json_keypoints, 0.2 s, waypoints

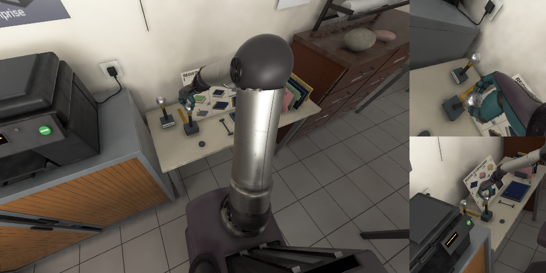R 594 78 215, 0 0 -100, 80 60 0, 36, tips 16 19 124, 24 69 125, 6 71 126, -10 43 56, -22 42 51. Camera 11 136 777, 55 -14 -82, -24 -97 0
{"arm": {"points": [594.8, 78.3, 335.5, 572.0, 61.4, 215.6, 616.4, 94.8, 215.4], "thumb": [16.2, 19.4, 124.1], "index": [23.8, 68.8, 124.8], "middle": [5.8, 71.1, 125.5], "ring": [-10.0, 43.3, 55.6], "little": [-22.0, 41.6, 50.6]}}

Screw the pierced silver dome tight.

{"arm": {"points": [594.7, 78.0, 334.9, 572.0, 61.2, 215.0, 616.5, 94.7, 214.9], "thumb": [16.9, 17.8, 124.0], "index": [23.6, 70.6, 125.1], "middle": [5.7, 73.0, 125.5], "ring": [-10.1, 43.6, 55.5], "little": [-21.7, 41.5, 50.5]}}
